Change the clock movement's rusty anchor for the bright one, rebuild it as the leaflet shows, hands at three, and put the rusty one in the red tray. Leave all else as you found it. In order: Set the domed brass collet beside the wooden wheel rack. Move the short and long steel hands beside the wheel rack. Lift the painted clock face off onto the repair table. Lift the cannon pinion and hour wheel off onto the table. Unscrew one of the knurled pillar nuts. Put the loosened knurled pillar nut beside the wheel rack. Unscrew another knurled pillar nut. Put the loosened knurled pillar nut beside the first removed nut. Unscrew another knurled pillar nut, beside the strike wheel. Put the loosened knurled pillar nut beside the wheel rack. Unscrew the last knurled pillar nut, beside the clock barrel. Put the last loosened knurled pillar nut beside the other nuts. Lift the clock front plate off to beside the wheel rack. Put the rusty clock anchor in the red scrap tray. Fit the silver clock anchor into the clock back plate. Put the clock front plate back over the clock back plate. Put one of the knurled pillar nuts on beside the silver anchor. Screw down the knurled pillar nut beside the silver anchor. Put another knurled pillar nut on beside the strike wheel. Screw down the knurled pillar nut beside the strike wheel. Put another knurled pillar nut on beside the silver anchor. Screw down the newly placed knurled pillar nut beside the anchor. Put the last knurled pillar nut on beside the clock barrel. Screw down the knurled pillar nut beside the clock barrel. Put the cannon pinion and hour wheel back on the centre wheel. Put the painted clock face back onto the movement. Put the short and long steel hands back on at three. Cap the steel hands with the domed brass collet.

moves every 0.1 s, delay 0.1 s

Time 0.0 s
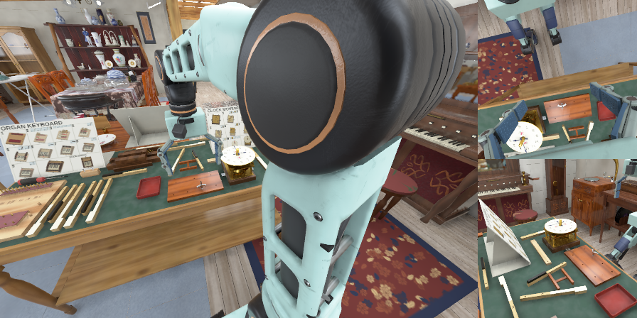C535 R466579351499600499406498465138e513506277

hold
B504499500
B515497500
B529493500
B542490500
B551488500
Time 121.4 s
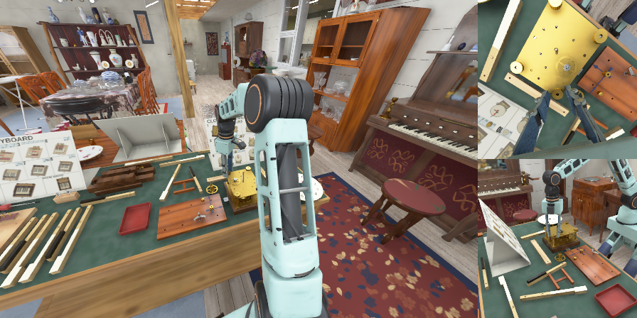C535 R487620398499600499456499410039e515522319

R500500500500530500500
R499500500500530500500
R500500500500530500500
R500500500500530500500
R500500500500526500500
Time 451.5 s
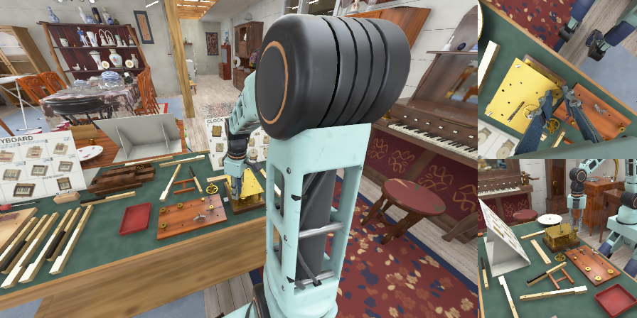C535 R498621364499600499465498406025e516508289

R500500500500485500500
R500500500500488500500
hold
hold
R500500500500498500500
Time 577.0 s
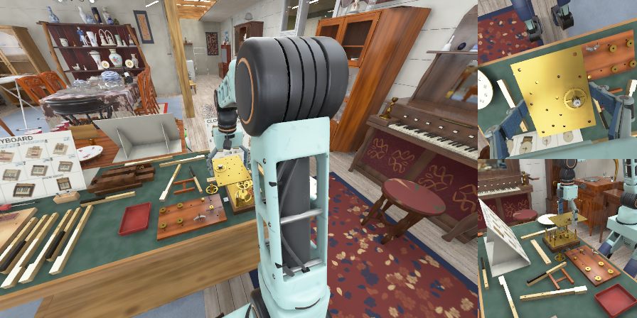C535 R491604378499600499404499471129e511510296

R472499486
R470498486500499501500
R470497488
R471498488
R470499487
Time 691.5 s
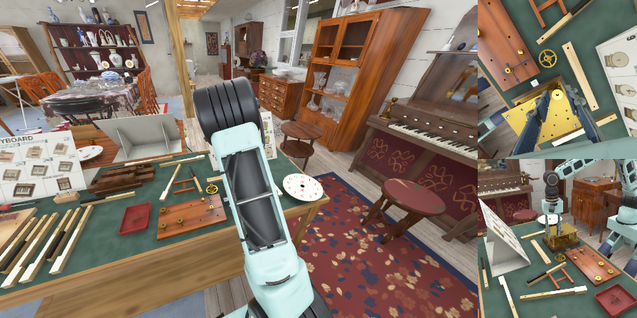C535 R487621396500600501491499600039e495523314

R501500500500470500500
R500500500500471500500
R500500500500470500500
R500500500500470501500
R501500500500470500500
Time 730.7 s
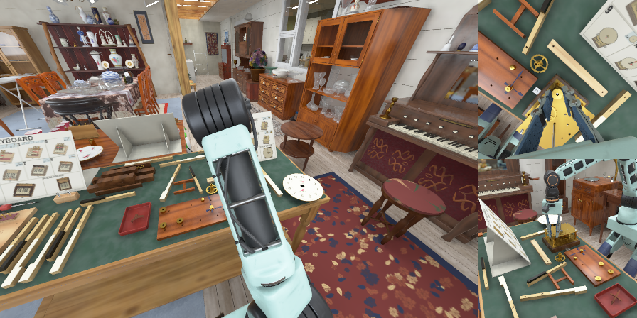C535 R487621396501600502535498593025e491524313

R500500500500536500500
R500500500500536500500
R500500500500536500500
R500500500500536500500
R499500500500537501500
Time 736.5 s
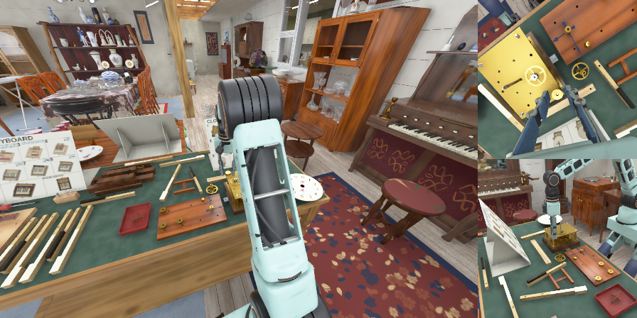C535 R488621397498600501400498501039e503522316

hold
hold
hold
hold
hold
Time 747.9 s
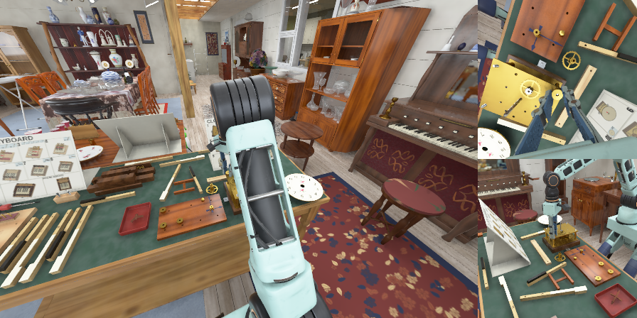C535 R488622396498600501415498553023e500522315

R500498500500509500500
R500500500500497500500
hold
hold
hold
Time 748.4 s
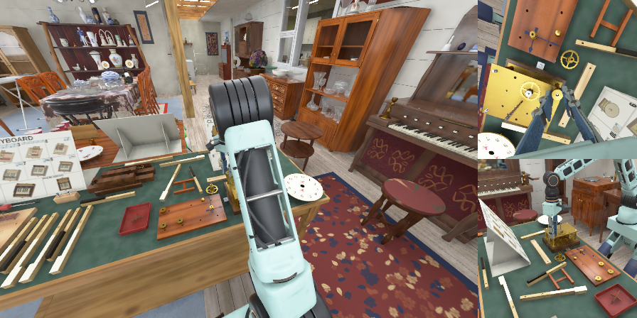C535 R488622396498600501419498559023e500522315

hold
R500500500500499500516
hold
hold
R500500499500500500500
hold
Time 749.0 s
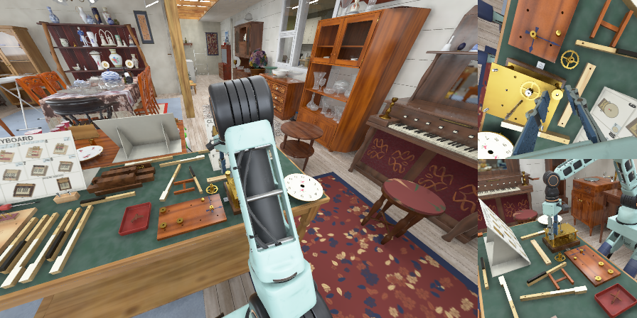C535 R488622397498600501419498558039e500522315

R500500500
hold
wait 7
R500494500500500500503
R500488500
R499481500
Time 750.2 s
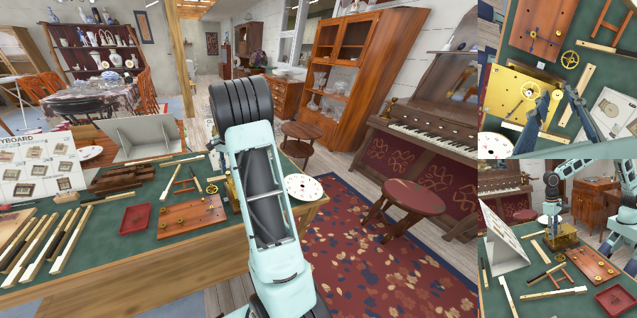C535 R488621396498600501419498558039e500522315

R498477499500499500500
R492474493500495500500
R484476485500491500500
R476485478500488500500
R471496473499487500500
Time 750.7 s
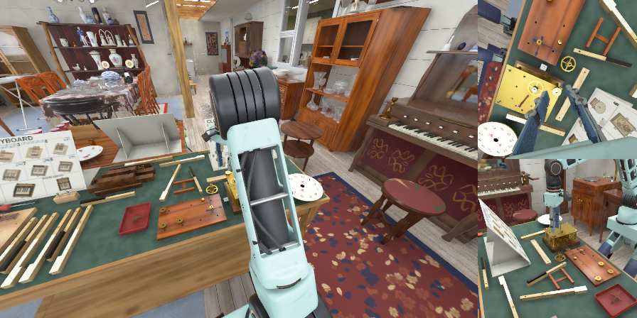C535 R484608393498600501415498552042e501518310

R468501471499487500500
R468501471500487500500
R468501470500487500500
R469502470500487500500
R468502471499487500500
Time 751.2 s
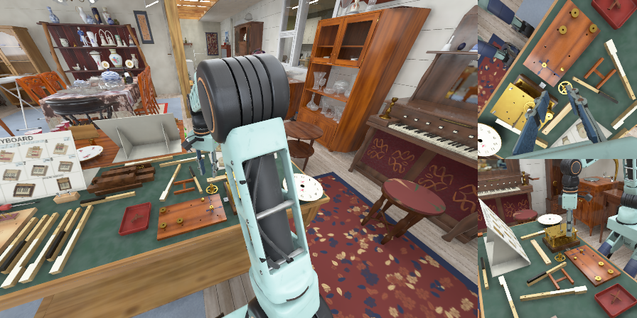C535 R467608378498600501404498530042e500514300

R468502471499487500500
R468505470500487500500
R470508470500487500500
R470512471499487500500
R469515472499487500500
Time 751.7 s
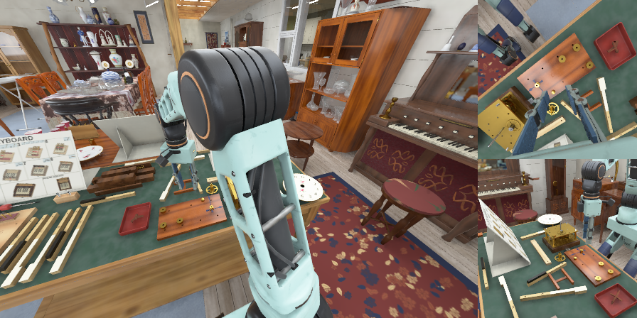C535 R449610362499600500400499505042e497512294

R470517472500487500500
R471517473500487501500
R471518474500487501500
R473520475500487500500
R480525481500488500500
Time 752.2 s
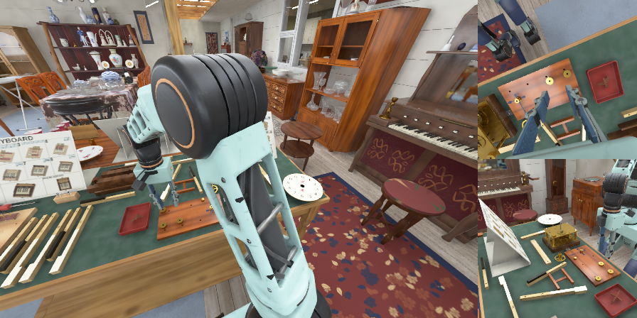C535 R433619347498600500402498479042e491514293

R488529488499489501500
R494526495499494501500
R498522498
R500516500
R500511501
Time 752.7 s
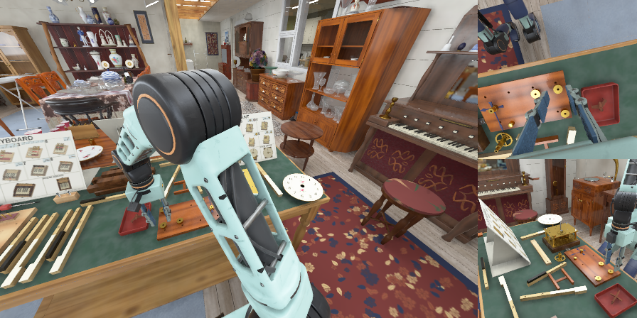C535 R426633341499600499406498465042e485518296

hold
R500501500
hold
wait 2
R500503501
R499506501501499500500
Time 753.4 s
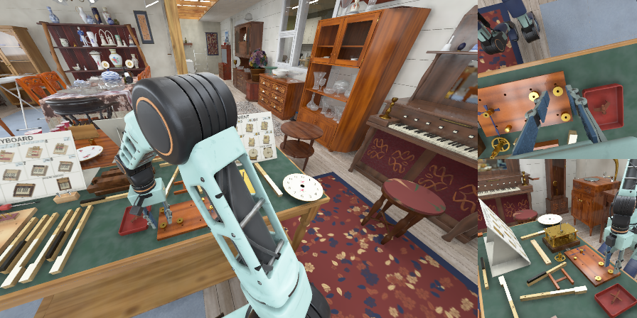C535 R426636341498600499406498465042e484518297

R499508501
R500507500500500500500
R500507500
R499507500
hold
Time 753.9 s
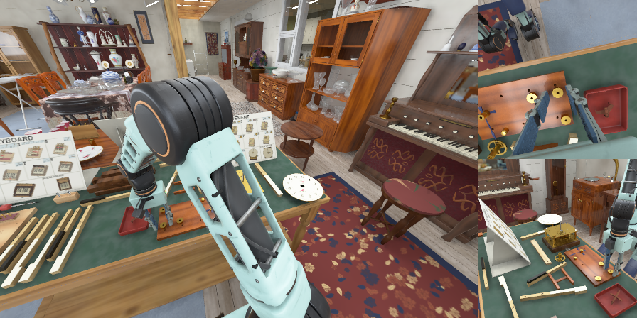C535 R426640341498600500406498465042e483520298

hold
hold
R500500500500500500472
hold
hold
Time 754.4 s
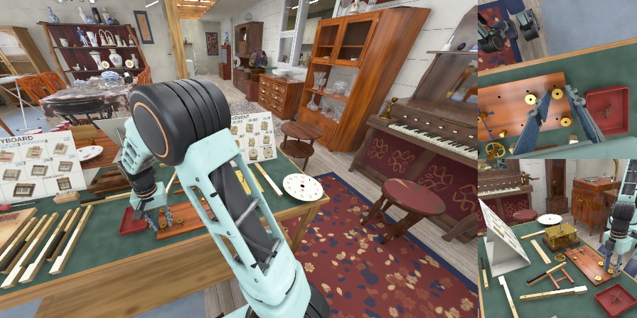C535 R426641341498600500406498465038e482520298

hold
hold
hold
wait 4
R499494500
R499488500
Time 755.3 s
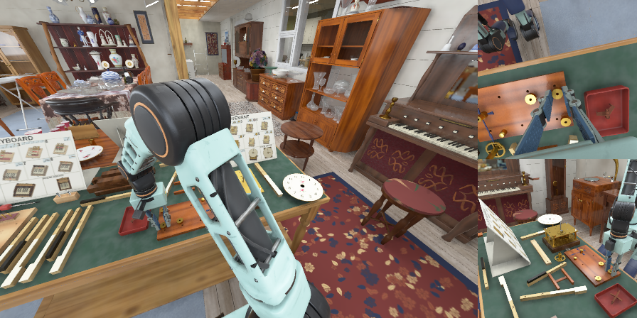C535 R426641341498600500406498465025e482520298

R499482501
R500478501
R503472501
R508468502
R518470506
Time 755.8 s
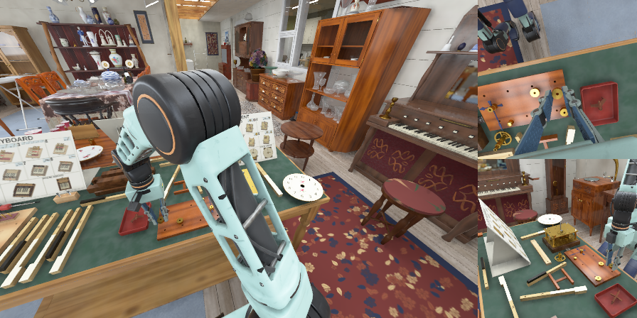C535 R426630342498600500406498465025e486517295

R528473510
R535479511
R538484512
R540487512
R540486512
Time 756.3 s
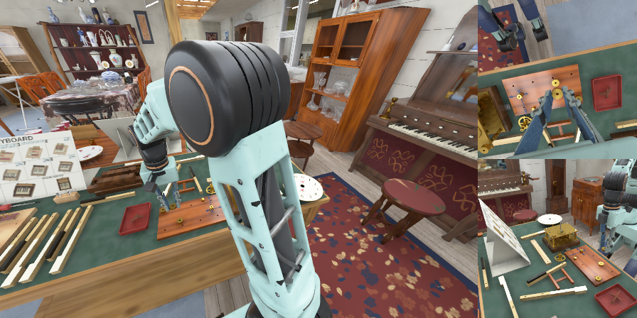C535 R442617347498600500407498465025e498511290

R540485513
R539485513
R539487512
R539489511
R541492512
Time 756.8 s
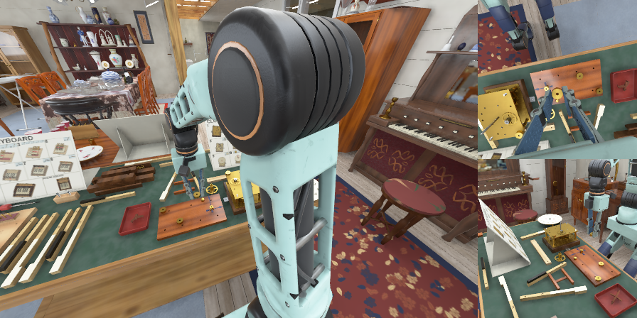C535 R463609353498600500407498465025e508508284

R542494514
R542496515
R541498513
R541498512
R541498512
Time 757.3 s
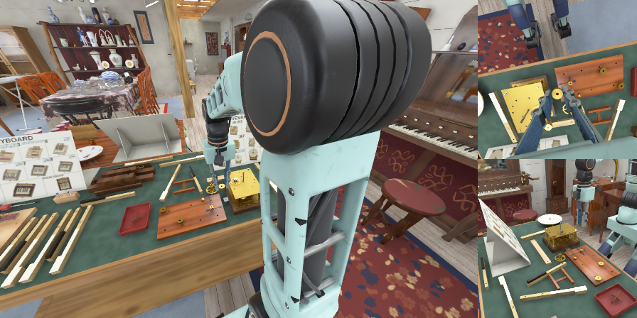C535 R486606360498600499407498465025e514507282

R540499512
R540500511
R541500512
R541500513
R537505513
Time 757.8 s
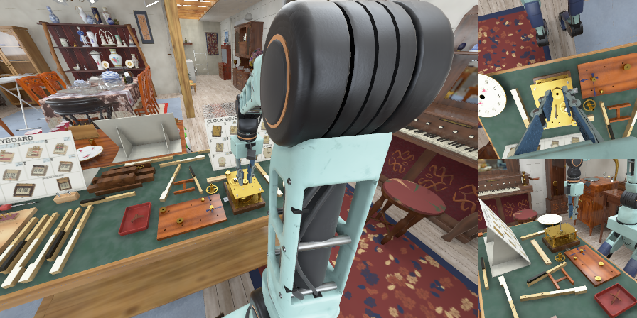C535 R509605367498600499407498465025e517507284

R530511510
R521517506
R511521503
R503520501
R501516501
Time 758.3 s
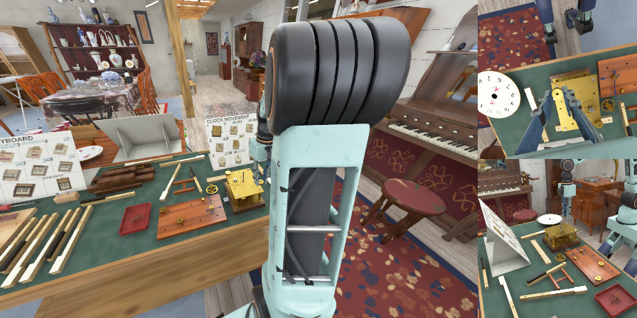C535 R523611371498600499407498465025e517508291

R500509500
R500504500
R500501500
hold
hold
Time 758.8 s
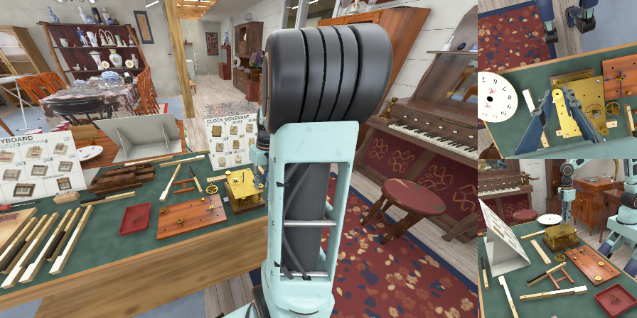C535 R523617372498600500406498465025e517509293

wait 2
R500500500
R500501500
R500502499
hold
R500501500
R500502500
R500502500
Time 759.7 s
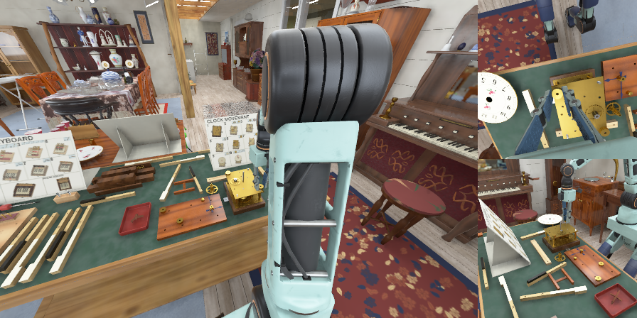C535 R523618371498600500406498465025e517509293

R500502500
hold
R500501500
R500502499
hold
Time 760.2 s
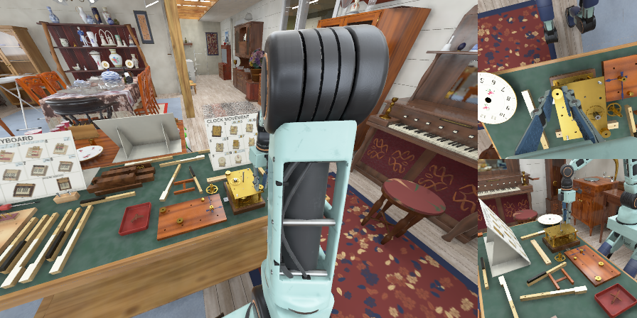C535 R523619371498600500406498465025e517509293

R500501500
R500501500
R500502500
R500502500
R500500500
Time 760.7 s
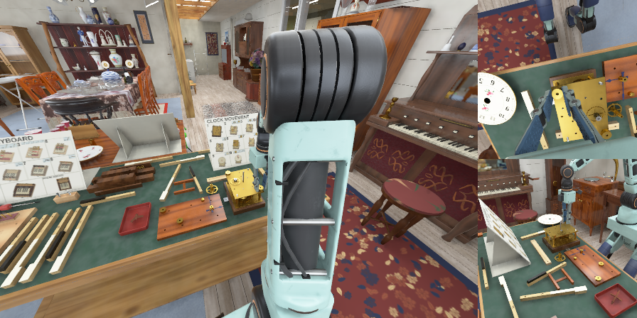C535 R523620371498600500406498465025e517509294

hold
hold
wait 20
R500500500500503500500
R500500500500509500500
R500500500500514500500
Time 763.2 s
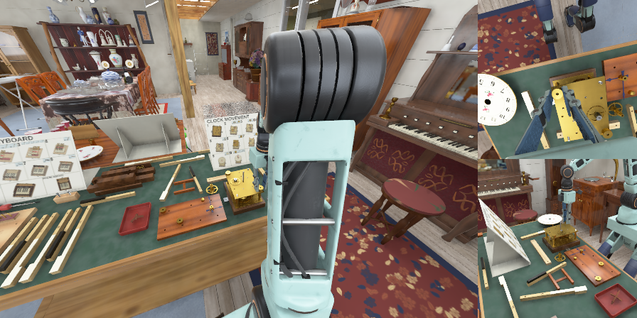C535 R523620371498600500405498468025e517509294

R500500500500515500500
R500500500500515500500
R500500500500515500500
R500500500500515500500
R500500500500515500500
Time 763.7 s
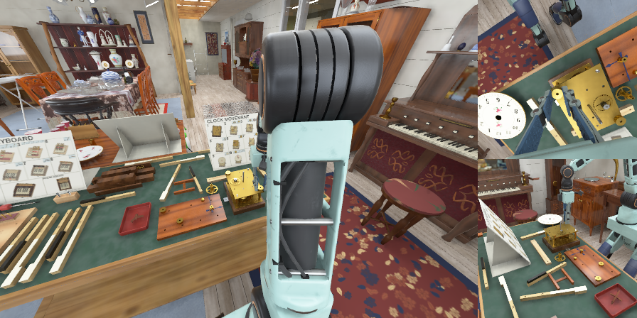C535 R524620371498600500400498493025e516509294

R500500500500515500500
R500500500500515500500
R500500500500515500500
R500500500500515500500
R500500500500515500500
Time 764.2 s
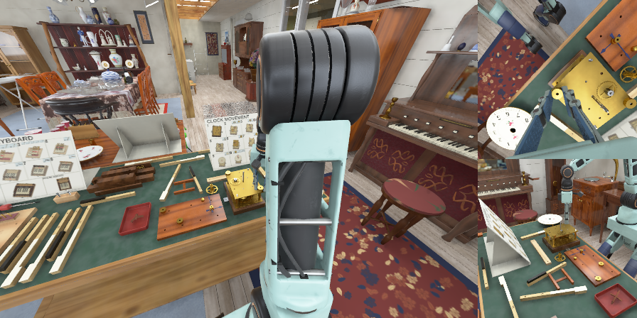C535 R524620371498600501403498525025e516509294

R500500500500515500500
R500500500500515500500
R500500500500515500500
R500500500500515500500
R500500500500515500500
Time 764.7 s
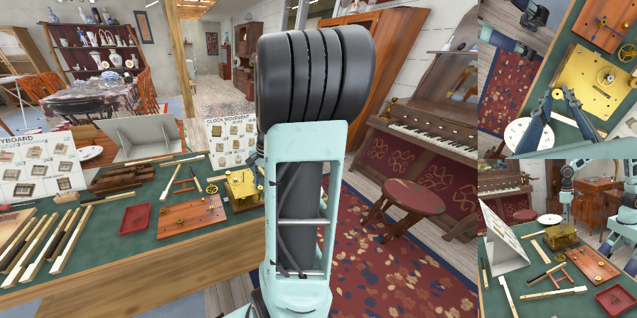C535 R524620371499600501414498552025e515509294

R500500500500512500500
R500500500500506500500
hold
hold
R500500500500507500500
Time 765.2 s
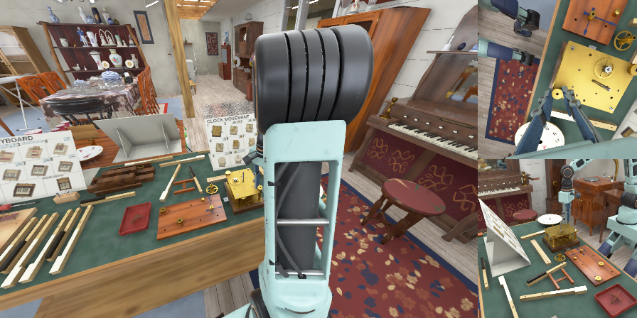C535 R524620370499600501423498563025e514509294

R500500500500522500500
R500500500500533500500
R500500500500536500500
R500500500500537500500
R500500500500537500500
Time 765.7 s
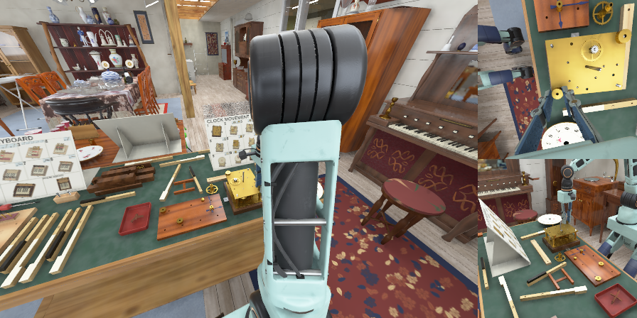C535 R523620370499600502463498593025e513509294

R499500500500537500500
R499500500500537500500
R500500500500537500500
R500500500500536500500
R499500500500537500500
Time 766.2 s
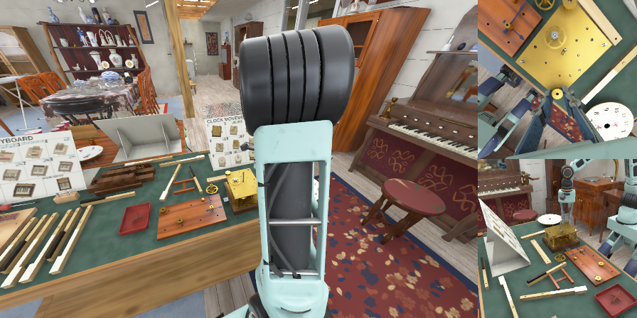C535 R523620370501600502525498597025e511510294

R499500500500536500500
R499500500500536501500
R499500500500537501500
R500500500500538500500
R500500500500537500500
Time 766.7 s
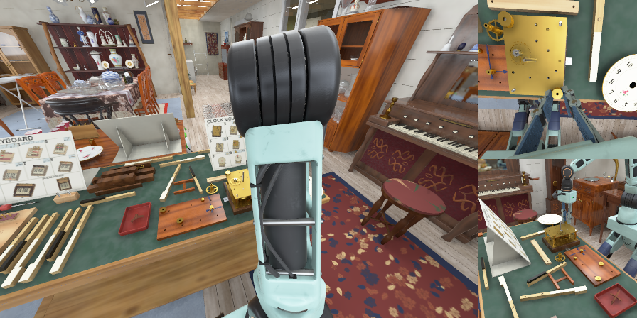C535 R522620370501600501586498551025e509510294

R500500500500536500500
R500500500500537500500
R500500500500532500500
R500500500500522500500
R500500500500514500500
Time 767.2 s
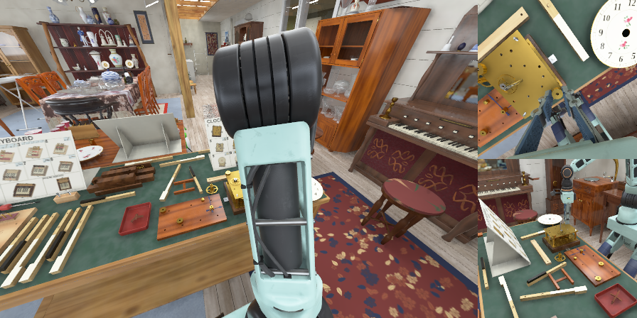C535 R522620371502600500600498493025e506511294

R500500500500511500500
R500500500500510500500
R499500500500510500500
R499500500500510500500
R499500500500511500500
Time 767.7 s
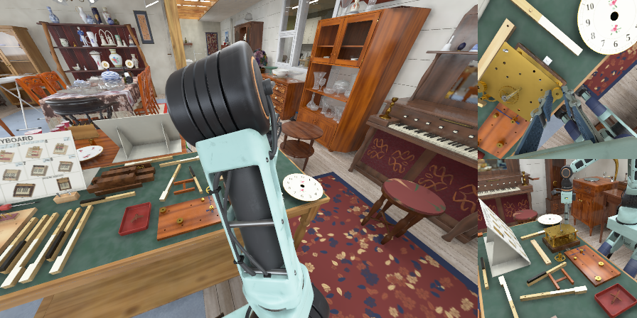C535 R522620371502600500595498469025e495514296

R499500500500511500500
R500500500500510500500
R499500500500509500500
R499500500500506500500
hold
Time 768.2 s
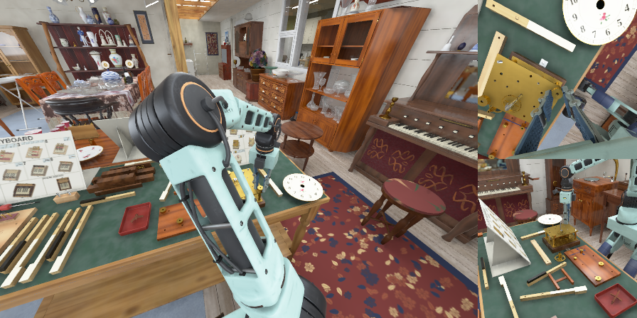C535 R522620371502600499587498452025e481521299

hold
R500500500500500500515
R500500500500500500514
hold
hold
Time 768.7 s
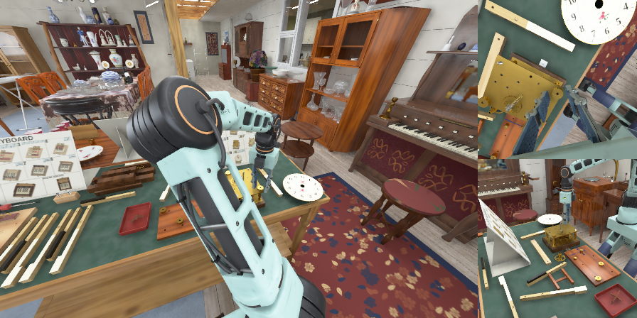C535 R522620371502600499587498451039e479522300

hold
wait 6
R500500500500497500500
R500500500500486500500
R500500500500475500500
R501500500500470500500
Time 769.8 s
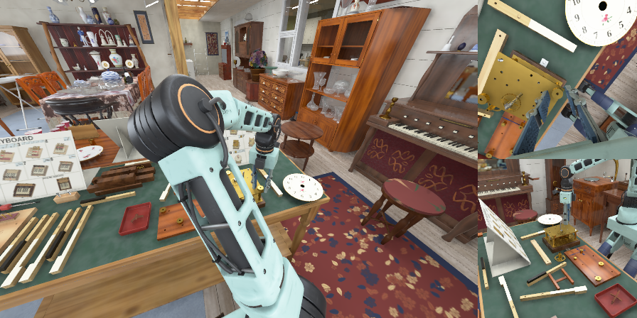C535 R522620371502600499591498459039e481521299

R501500500500470500500
R500500500500470500500
R500499501500470500500
R500499500500470500500
R500500500500470500500
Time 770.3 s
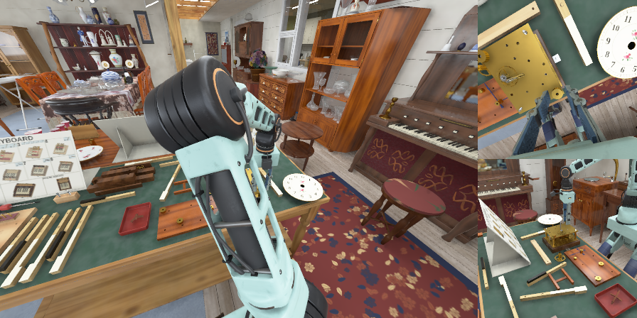C535 R522620371502600500599498516039e489517297

R500500500500470500500
R500500500500470500500
R500500500500470500500
R500500500500469500500
R500500500500470500500
